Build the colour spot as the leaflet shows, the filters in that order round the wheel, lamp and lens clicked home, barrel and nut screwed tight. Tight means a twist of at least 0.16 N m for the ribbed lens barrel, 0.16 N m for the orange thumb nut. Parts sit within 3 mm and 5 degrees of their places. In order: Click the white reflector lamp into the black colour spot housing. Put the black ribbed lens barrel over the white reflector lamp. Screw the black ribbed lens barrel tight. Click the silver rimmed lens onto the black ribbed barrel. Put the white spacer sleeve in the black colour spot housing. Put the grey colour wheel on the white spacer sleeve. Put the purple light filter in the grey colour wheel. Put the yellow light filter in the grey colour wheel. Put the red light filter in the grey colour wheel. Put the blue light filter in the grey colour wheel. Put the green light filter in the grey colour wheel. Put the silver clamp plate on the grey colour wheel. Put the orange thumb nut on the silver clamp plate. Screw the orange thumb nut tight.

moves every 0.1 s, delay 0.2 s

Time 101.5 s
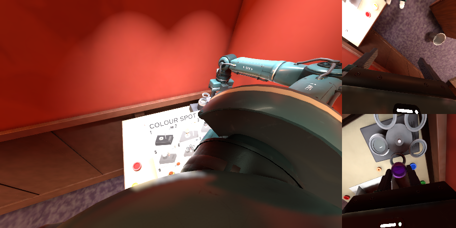C544 R567599382500600500599500517041e601533316 L399523260500600500436500423110e396494190 E450544

R499509504
R498517507
R498516506
R499512503
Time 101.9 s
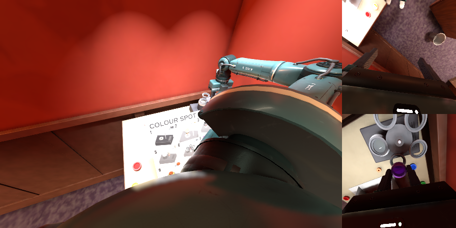C544 R567600383500600500599500517041e600533317 L399523260500600500436500423110e396494190 E450544

R500510501
R500509500e500504501
R500506500
hold
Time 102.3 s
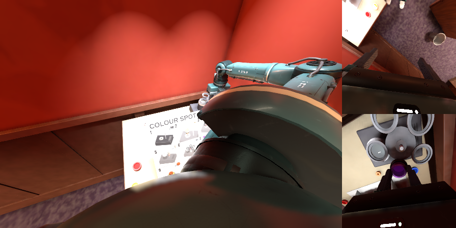C544 R566606385500600500599500516041e598533319 L399523260500600500436500423110e396494190 E450544

hold
hold
R500500500500500500515
R500500500500500500511
